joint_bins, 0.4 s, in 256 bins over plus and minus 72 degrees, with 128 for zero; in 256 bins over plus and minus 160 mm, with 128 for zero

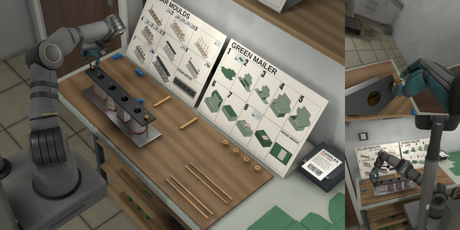R joints 117 -52 127 75 77 84 -111, 430 344 151, 1 0 -100, -39 92 0, 17, tips 13 19 105, 13 60 105, 6 37 62. Torso joints 577. Base. Camera -308 -939 1349, 47 53 -71, 75 -66 1

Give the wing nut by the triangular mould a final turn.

136 119 130 110 127 143 121 0 129 141 125 130 116 125 128 128 128 128 128 128 128
